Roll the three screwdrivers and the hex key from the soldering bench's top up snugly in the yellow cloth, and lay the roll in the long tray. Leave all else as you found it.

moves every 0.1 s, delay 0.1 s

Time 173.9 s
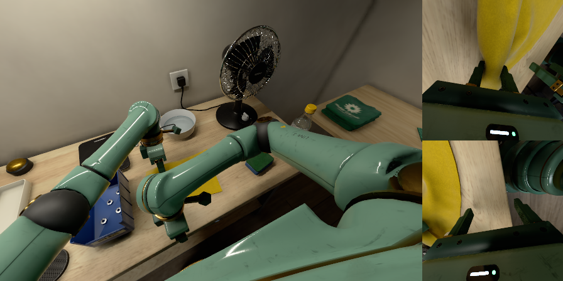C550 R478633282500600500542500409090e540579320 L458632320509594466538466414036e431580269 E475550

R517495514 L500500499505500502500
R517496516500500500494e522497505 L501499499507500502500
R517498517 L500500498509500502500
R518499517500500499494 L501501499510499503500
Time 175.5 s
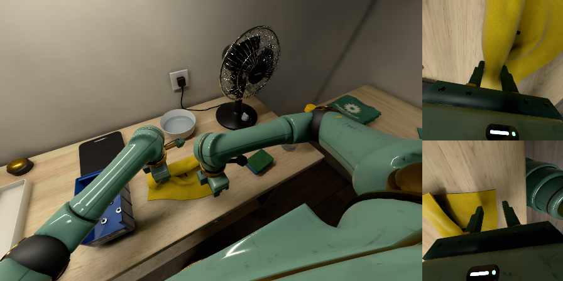C550 R502633307501600499542499409042e573575323 L458635320494599513542514410035e421594255 E475550

hold
R500500501500500500494
hold
hold
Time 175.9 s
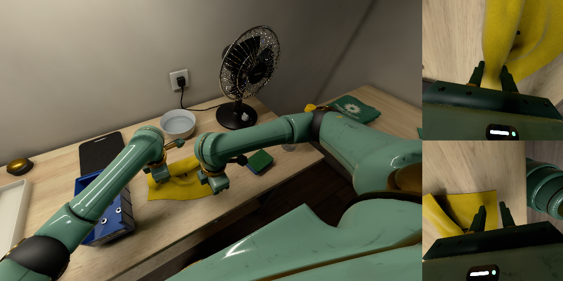C550 R503633307501600499542499409030e573574323 L458635320494599513542514410035e421594255 E475550

L500502500500500500514
L500501500500500500519
L500500500
L500498500
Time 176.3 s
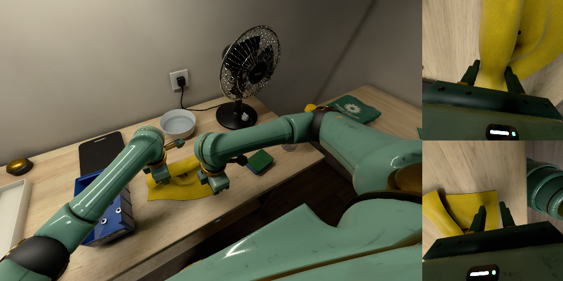C550 R503633307501600499542499409030e573574323 L458635320494599513542514410054e421594254 E475550

R500499499
hold
hold
L499494499
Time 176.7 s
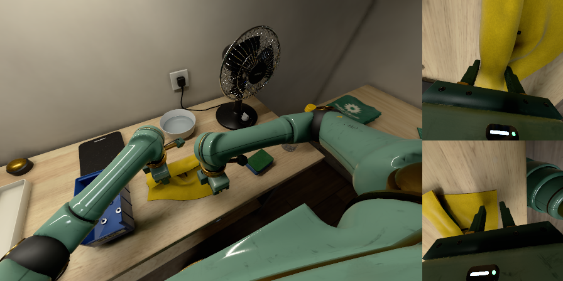C550 R503633307501600499542499409030e573574323 L458635320494599513542514410054e421594255 E475550

L499487498
L500482498
L501479499500500500497
L501483500
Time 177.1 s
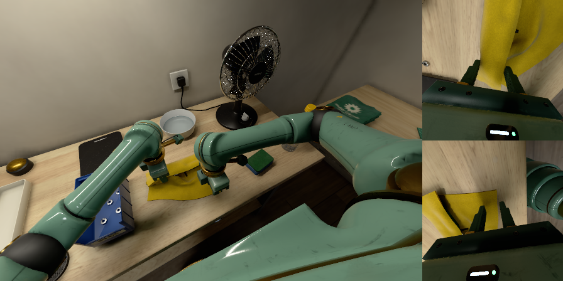C550 R503633307501600499542499409030e573574323 L458627320494599513542514410052e419592257 E475550

L501488498500500501494
L503493491
L504497482501500501494
L506500477
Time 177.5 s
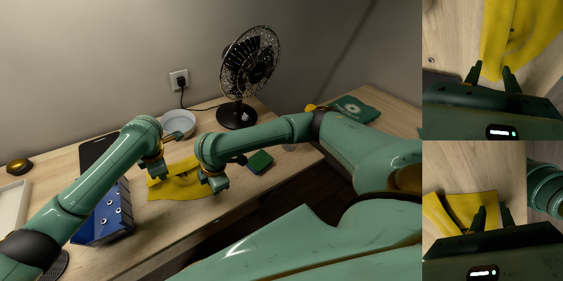C550 R503633307501600499542499409030e573574323 L459624316493599514541516410040e417591256 E475550

L508502475501500501494
L506504480502500501500
L504507487502500501494
L503513492e505512490
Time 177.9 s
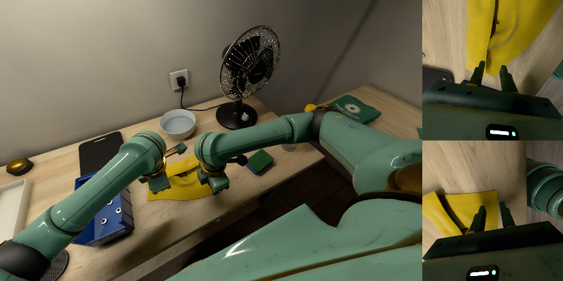C550 R503633307501600499542499409030e573574323 L462626307492598517541519411028e414593252 E475550

L502517496501500501494
L501515498
L501510498501500500494
L500505499
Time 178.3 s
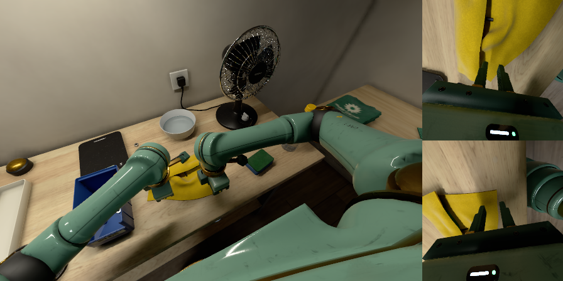C550 R503633307501600499542499409030e573574323 L462632306491598518541520411016e416597248 E475550

L500502500500500500494
L500500500500500500500
hold
R499500499 L500499499500500500504
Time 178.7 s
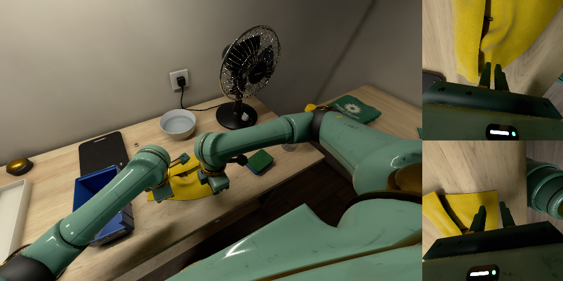C550 R503633307501600499542499409030e573574323 L462632306491598518541521411010e416598248 E475550

R495499499 L499500499499500499500
R491499499 L499500498497500498508
R487500499 L498501497495500498500
R485501499 L498502497494500497509
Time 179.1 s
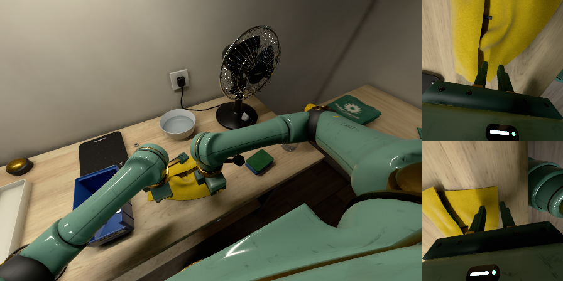C550 R499633307501600499542499409030e569575324 L462633305493599514541516410022e416597248 E475550

R486503499 L499503497493500496500
R489504499501500501500 L499504498493499496500
R494506500 L499506499494499497500
R498507500 L500508499495500498500
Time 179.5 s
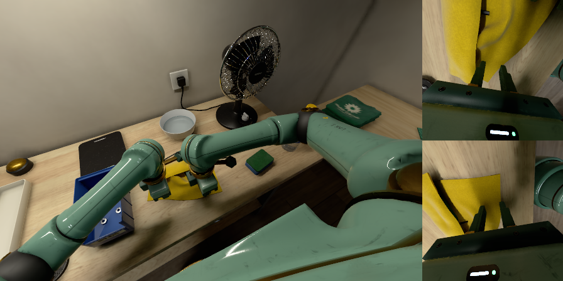C550 R494635306500600500542500409030e565576323 L461635305498600504543504410031e416596249 E475550

R500507500 L500508499497500498500
R500506500 L500506500498500499500
hold
hold
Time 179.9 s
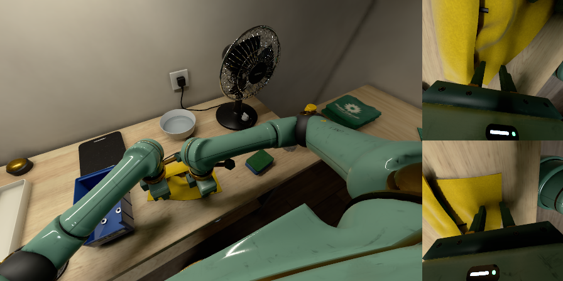C550 R494638307500600500542500409030e565578323 L461638305500600500543500410031e417597249 E475550

L500500500
hold
R500500499
R500502500 L500502500
R500504500 L500504500
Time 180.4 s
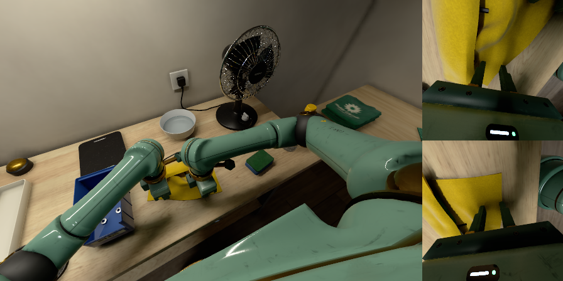C550 R494638307500600500542500409030e565578322 L461638305500600500543500410031e417597249 E475550

R500503500 L500503500
R500503500 L500503500
L500503500
L500503500
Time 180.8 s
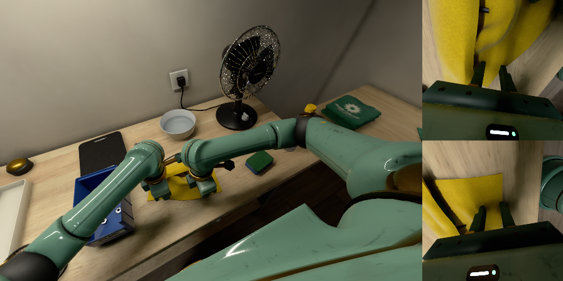C550 R494639307500600500542500409030e564579322 L461639305500600500543500410031e417597249 E475550

hold
R500502500500500500497 L500502499500500500496
R500503501
R500502501500500500492 L500502498500500500496
R499502502 L501503497
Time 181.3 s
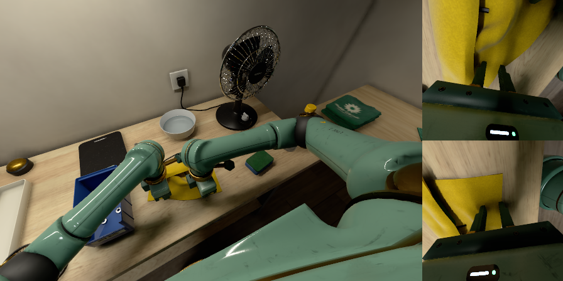C550 R494639307500600500543500409023e564579322 L461639305500600501543501410023e417598249 E475550

R499502503500500499496 L501503497500500500496
R499502503 L501502497
R499502502500500500496 L501502497499500500496
R499502503 L501503496
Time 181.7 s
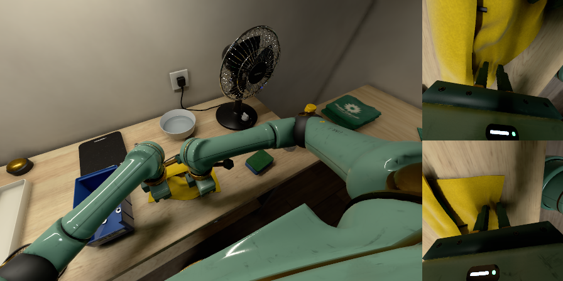C550 R493639308501600500543500409015e564578323 L462639304500600501543501410015e417598248 E475550

R500502502500500500496 L501503497499500500496
R500502502 L501502497
R499502503500500500497 L501503497500500500497
R499502503 L501503496
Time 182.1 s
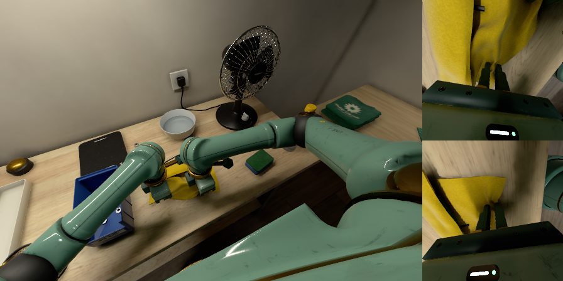C550 R493639309500600500543500410009e564578323 L462639303500600500543500410009e417598248 E475550

R499502502500500500497 L501502496499501500497
R500502502
L501503499500500500500
hold
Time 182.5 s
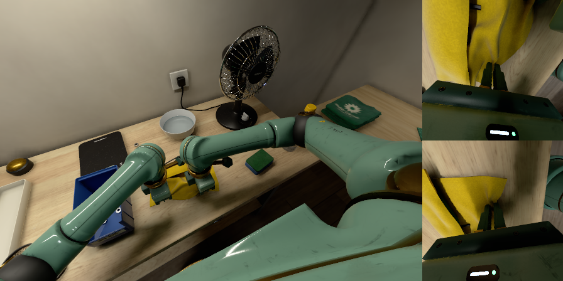C550 R493639309500600500543500410007e564578323 L462639302500600501542500409006e416598248 E475550

hold
L500502499499500500490
hold
hold
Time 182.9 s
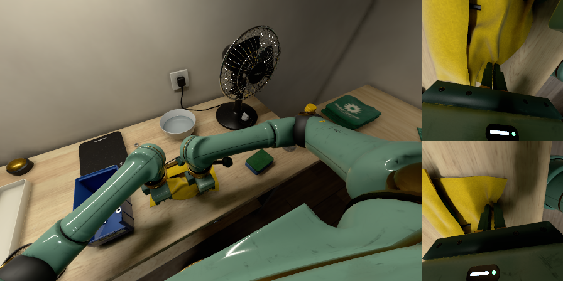C550 R493639309500600500543500410007e564578323 L462639302500600501542500409005e416598248 E475550

hold
L500503500
hold
R500503501
L500502499
hold
R500502501
L500503500
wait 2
L500502500
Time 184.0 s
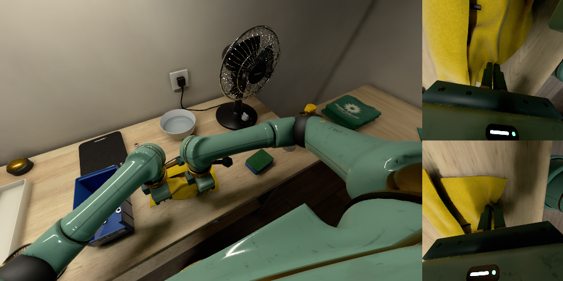C550 R493639310500600500543500410007e564578323 L462639302500600500542500409005e416598248 E475550

hold
hold
hold
hold
hold
L500503500
hold
hold
R500503500 L500502500
hold
hold
R500502500
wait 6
L500503499
hold
L500502500
R500503501
hold
R500502500
hold
L500503500
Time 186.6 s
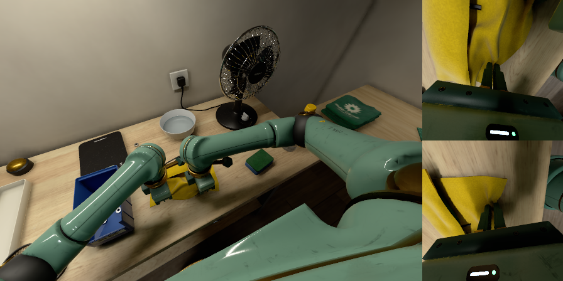C550 R492639310500600500543500410007e564578323 L462639302500600500542500409005e416598248 E475550

hold
L500502499
hold
hold
hold
hold
L500503500
hold
hold
hold
L500502500
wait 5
R500500500500501500500 L500499499
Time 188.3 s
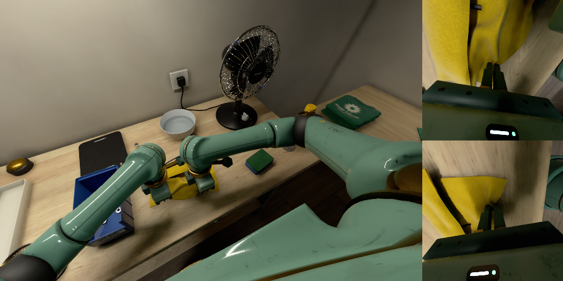C550 R492639310500600500543500410007e564578323 L462639302500600500542500409005e416598248 E475550

R500498500 L501497498
R500497501 L503496496
R501496501 L504495495
R502497501 L505497493
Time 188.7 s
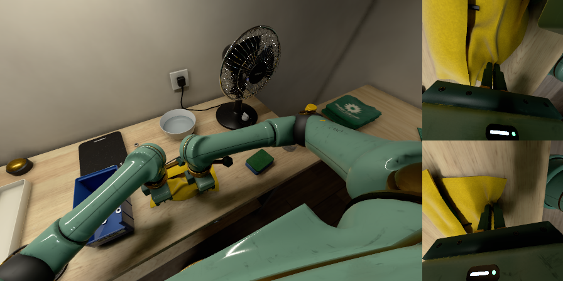C550 R493638310500600500542500409007e564577323 L463638301500600500543500409004e416597248 E475550

R503498501 L507499492
R505499500 L507500492
R506500499 L507500492
R506500498 L508500492
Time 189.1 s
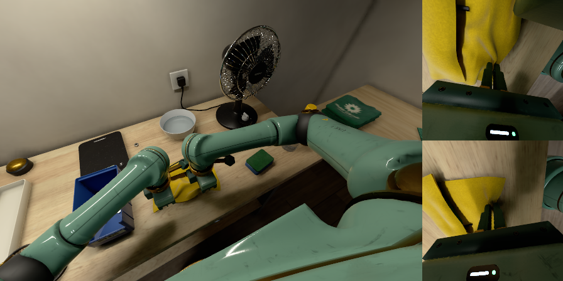C550 R495637310500600500542500409007e566577323 L466637297500600500542500409004e416598248 E475550

R506500496 L508500492
R507500495 L507500491
R508499494500500499500 L506500491
R508499493 L506500491
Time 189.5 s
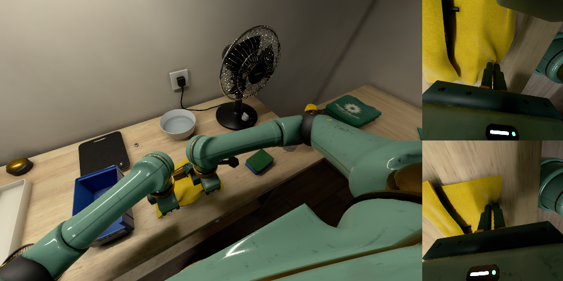C550 R498637308500600500542500409007e568577323 L469637294500600500542500409004e416598247 E475550

R507500492 L506500491e502503496
R507500492 L505499491
R507500492 L505499491
R506500492 L506500491
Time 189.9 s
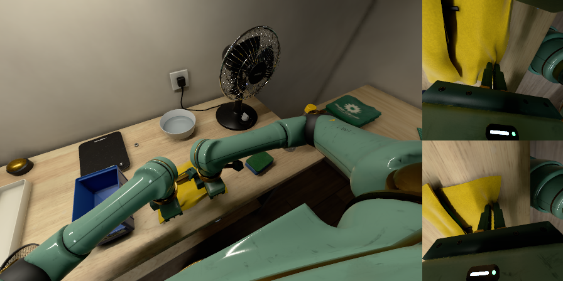C550 R501637305501600500542500409007e570577322 L472637290500600500542500409004e416599246 E475550

R505500493 L506500491
R505500493 L505500492
R504500493 L504500492
R503500493 L502500493
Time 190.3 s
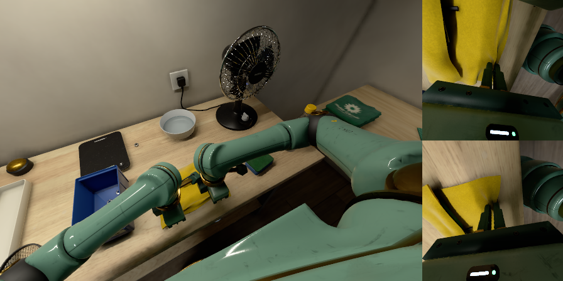C550 R503638302501600500542500409007e572577322 L474638286500600500542500409004e416599246 E475550

R502500494 L501500495
hold
hold
hold
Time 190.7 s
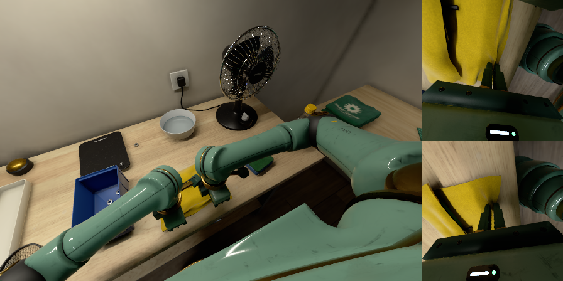C550 R503638300501600500542500409007e572577321 L474638285500600500542500409004e416599245 E475550

hold
hold
hold
R501496501 L501496500
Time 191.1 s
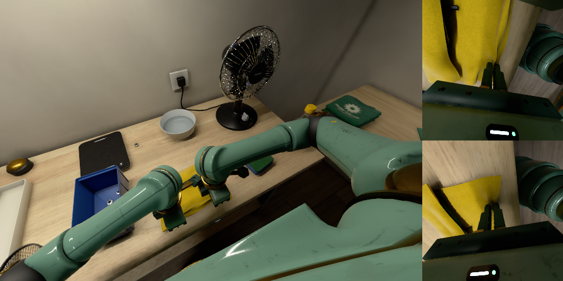C550 R503638300501600500542500409007e572577321 L474638285500600500542500409004e416599245 E475550

R501493502 L501492500
R501489504 L500489502
R501486506 L499486504499500500500e497492509
R499484507499500500500 L497485506498500499500
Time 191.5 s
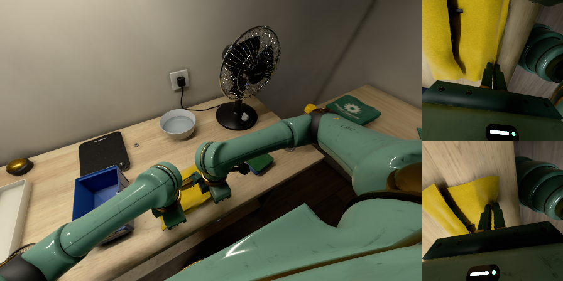C550 R503633302501600500542500409007e572574323 L474633286500600500542500409004e415597249 E475550

R498483508 L496485507
R497483509498500499500 L495484508498500500500e491482515
R497484509498500498500 L495484509498500499500e490478517
R496485511498500498500 L494486511497500499500
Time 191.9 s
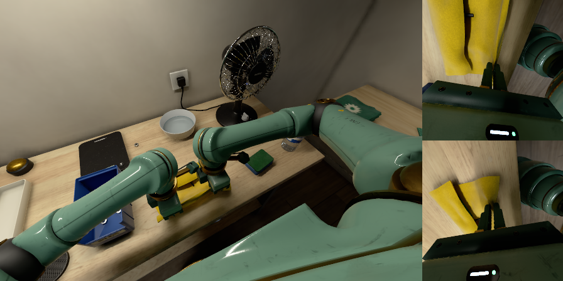C550 R502626306501600497542497409007e571569326 L473626290502600498542497409004e412589255 E475550

R495486512498500499500 L493487511497500499500
R494488512498500499500 L493486513498500499500
R494491513498500498500 L492486515498500499500
R494493515497500498500 L492490515497500499500
